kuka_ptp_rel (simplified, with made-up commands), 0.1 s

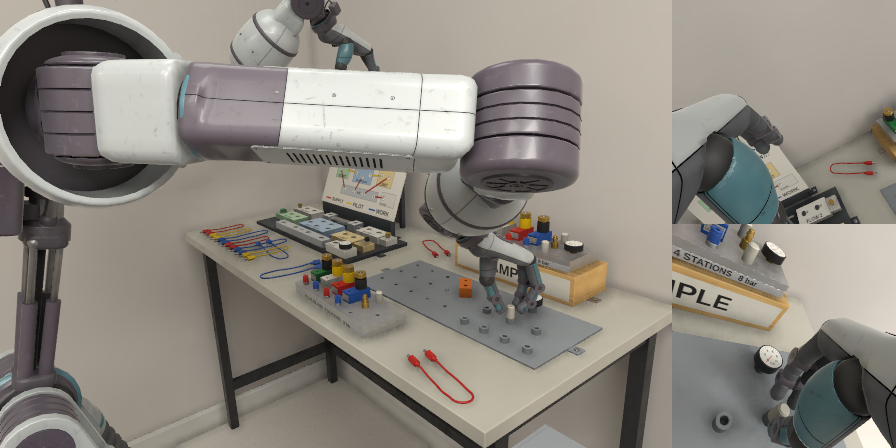R joints 99 53 -112 105 -143 75 -75, 710 -334 898, 2 -8 -100, 81 -58 6, 18, tips 21 39 153, 34 77 155, 9 78 154. L joints 91 35 -45 102 52 -105 45, 752 159 1326, 0 0 -100, -100 0 0, 119, tips 22 14 152, 30 -130 154, 6 -130 154. Torso joints 535. Camera -125 -869 1372, 58 76 -29, 78 -62 -7

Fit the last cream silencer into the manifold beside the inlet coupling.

R: GRIP(16.6)
R: SET_thumb({thumb_x 0.0, thumb_y 1.6, thumb_z 0.0})
R: SET_index({index_x 0.0, index_y -2.0, index_z 0.0})
R: SET_middle({middle_x 0.0, middle_y -1.5, middle_z 0.0})
